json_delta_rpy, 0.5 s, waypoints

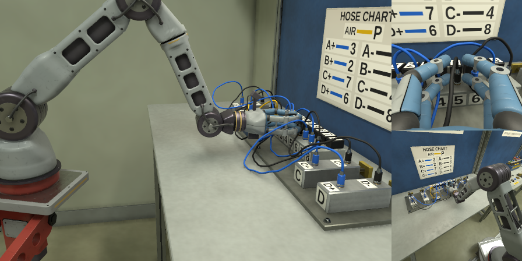R 554 -716 102, 26 -96 -2, -96 -26 1, 17, tips 18 -16 146, 18 16 147, -18 16 147, -18 -16 147. Base. Camera -469 -620 402, 93 18 -32, 19 -98 0

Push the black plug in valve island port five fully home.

{"arm": {"position": {"x": -3.8, "y": 25.6, "z": 38.3}, "rotation": {"roll": 0.0, "pitch": 0.0, "yaw": -5.9}, "grip": 0.19, "thumb": {"thumb_x": 0.0, "thumb_y": -3.6, "thumb_z": 0.0}, "index": {"index_x": 0.0, "index_y": 3.3, "index_z": 0.1}, "middle": {"middle_x": 0.0, "middle_y": 4.0, "middle_z": -0.1}, "ring": {"ring_x": 0.0, "ring_y": -4.9, "ring_z": -0.1}}}
